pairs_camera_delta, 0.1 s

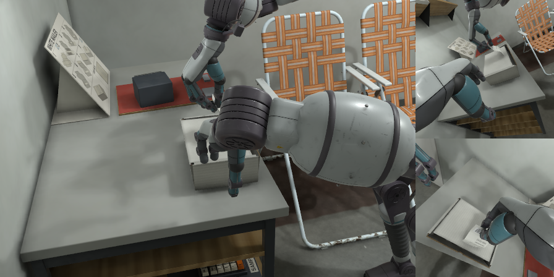R 18 -92 1157, 36 78 52, -92 40 4, 0, tips 22 50 153, 30 65 154, 5 66 154. L 29 67 929, 0 77 64, 40 58 -71, 90, tips 22 -3 153, 30 -113 155, 5 -113 154. Base. Camera 1470, -6 -86 -50

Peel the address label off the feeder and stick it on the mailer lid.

R: position x=-11 y=+17 z=+8 rotation rx=-0.1 ry=+0.0 rz=+0.2 grip=+1 thumb thumb_x=+1 thumb_y=+11 thumb_z=-4 index index_x=-1 index_y=-7 index_z=-3 middle middle_x=+1 middle_y=-4 middle_z=-2 | L: position x=+0 y=+0 z=+0 grip=-1 thumb thumb_x=+0 thumb_y=+0 thumb_z=+0 index index_x=+0 index_y=+0 index_z=+0 middle middle_x=+0 middle_y=+0 middle_z=+0 | base forward=+0 left=+0 turn_left=+0.0
